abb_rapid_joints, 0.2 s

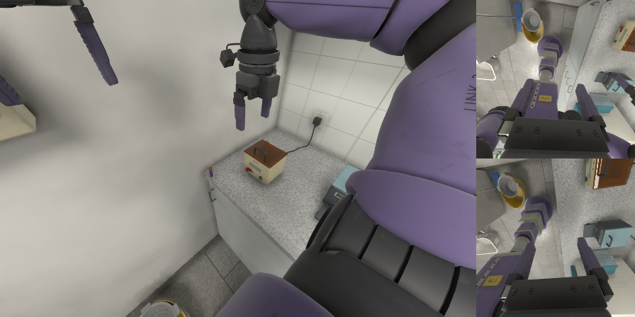R joints -7 123 22 103 124 -93 22, 286 -298 419, 0 0 -100, 0 -100 0, 68. L joints 138 -10 -102 36 -45 115 -128, 326 -49 538, 0 0 -100, 0 -100 0, 68. Torso joints 539. Camera 83 -61 588, 53 -50 -68, -69 -73 0
T_ROB_R: MoveAbsJ [-7.1,122.6,21.8,102.7,123.8,-92.9,22.4], vmax, fine, tool0;
T_ROB_R: g_MoveTo 68.0;
T_ROB_L: MoveAbsJ [138.4,-10.2,-101.7,36.2,-45.2,114.9,-128.1], vmax, fine, tool0;
T_ROB_L: g_MoveTo 68.0;
Set_torso [538.8];

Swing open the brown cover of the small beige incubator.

T_ROB_R: MoveAbsJ [-7.3,122.7,21.9,102.5,123.9,-92.9,22.3], vmax, fine, tool0;
T_ROB_L: MoveAbsJ [138.4,-9.9,-101.6,36.7,-45.1,114.8,-127.9], vmax, fine, tool0;
